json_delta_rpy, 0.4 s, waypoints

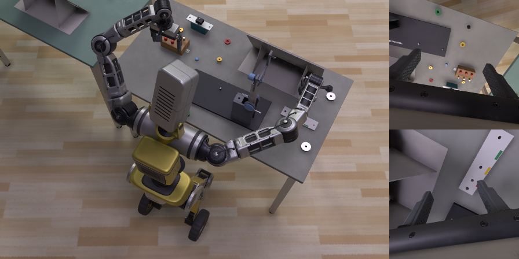R 589 -440 166, 23 7 -97, -80 -55 -23, 78. L 363 175 473, 0 0 -100, 0 100 0, 110. Base. Camera -536 -435 1826, 39 21 -90, 46 -89 -1

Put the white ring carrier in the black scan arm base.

{"right": {"position": {"x": -26.0, "y": -17.3, "z": -69.6}, "rotation": {"roll": -0.7, "pitch": 9.5, "yaw": -24.0}}, "left": {"position": {"x": 0.0, "y": 0.4, "z": -0.2}}, "base": {"forward": -0.3, "left": 0.0, "turn_left": 0.0}}
